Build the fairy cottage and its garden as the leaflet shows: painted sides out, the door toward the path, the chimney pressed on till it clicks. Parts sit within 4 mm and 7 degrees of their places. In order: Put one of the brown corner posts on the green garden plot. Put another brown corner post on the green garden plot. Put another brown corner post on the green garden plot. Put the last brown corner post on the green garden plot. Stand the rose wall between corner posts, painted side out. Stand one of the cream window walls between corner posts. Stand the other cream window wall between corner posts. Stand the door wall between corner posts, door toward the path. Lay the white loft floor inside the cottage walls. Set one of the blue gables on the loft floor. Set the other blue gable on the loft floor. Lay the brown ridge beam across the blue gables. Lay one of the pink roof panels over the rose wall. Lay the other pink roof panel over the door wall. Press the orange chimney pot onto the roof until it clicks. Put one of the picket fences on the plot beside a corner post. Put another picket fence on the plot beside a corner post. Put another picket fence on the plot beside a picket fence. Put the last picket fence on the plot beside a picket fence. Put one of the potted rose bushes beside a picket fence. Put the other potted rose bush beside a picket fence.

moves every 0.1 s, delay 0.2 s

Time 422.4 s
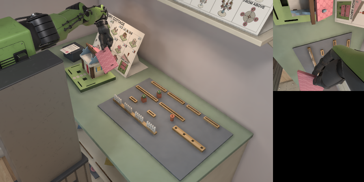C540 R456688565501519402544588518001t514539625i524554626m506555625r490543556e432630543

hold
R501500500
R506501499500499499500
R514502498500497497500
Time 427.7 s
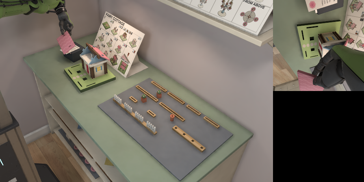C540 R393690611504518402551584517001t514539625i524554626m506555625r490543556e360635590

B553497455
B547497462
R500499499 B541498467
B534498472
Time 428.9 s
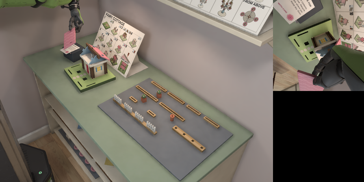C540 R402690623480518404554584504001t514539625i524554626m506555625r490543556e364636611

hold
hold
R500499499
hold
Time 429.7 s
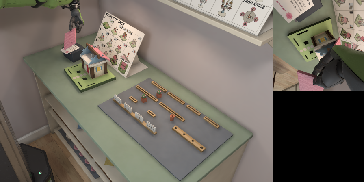C540 R403690622479518404554584504001t514539625i524554626m506555625r490543556e364636610

R504509498499495496500
R505511497499494496500
R505512497498494496500
R505511497498494496500
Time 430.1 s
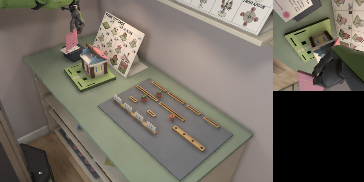C540 R404692622484518403557582505001t514539625i524554626m506555625r490543556e364639609

R505511496498494496500
R505511496498494496500
R504512496498493496500
R504512496498493496500
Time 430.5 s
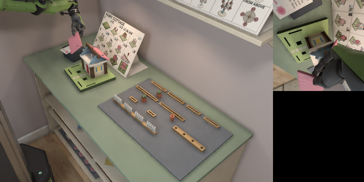C540 R407697621494516401561579509001t514539625i524554626m506555625r490543556e364645606

R504512495498493496500
R504512494498494497500
R503513493498494497500
R503513493498493497500
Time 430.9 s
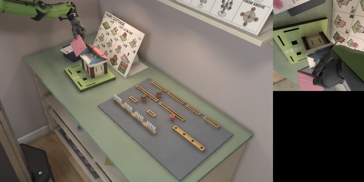C540 R409702619505513401564575513001t514539625i524554626m506555625r490543556e365651602

R503515493498493498500
R503516494499493499500
R503515497501495500500
R503513500502497500500
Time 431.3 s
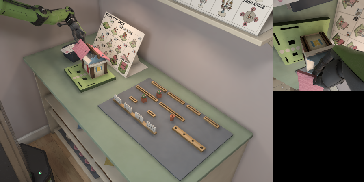C540 R411708616515510402566573518001t514539625i524554626m506555625r490543556e365656597

R503511502503498501500
R502509502503499501500
hold
R500501500
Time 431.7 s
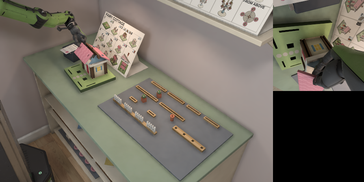C540 R413714615520513403564573523001t514539625i524554626m506555625r490543556e365658595

hold
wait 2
R500500500500499500500
hold
R500500499499499500500
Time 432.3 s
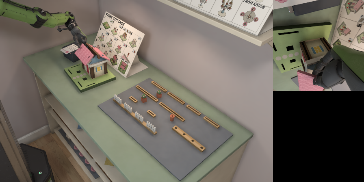C540 R413715616520515403564573524001t514539625i524554626m506555625r490543556e364658596

R500500499500499500500
R500501500
R501501501
R501502501501499500500
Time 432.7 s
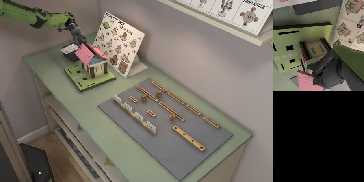C540 R413715616522514403563573525001t514539625i524554626m506555625r490543556e364659596

R502502501
hold
R502501501501500500500
R502502501501499501500
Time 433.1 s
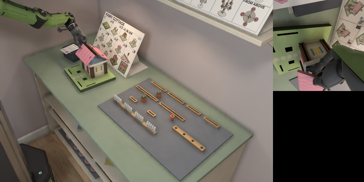C540 R414716616523516404563573527001t514539625i524554626m506555625r490543556e364659596

R501502501
R501502501501499500500
R501502501
hold
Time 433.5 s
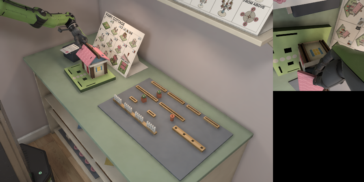C540 R414717616524517404562573528001t514539625i524554626m506555625r490543556e364658596

R500500500
hold
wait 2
R500500500500501501500
R501500501
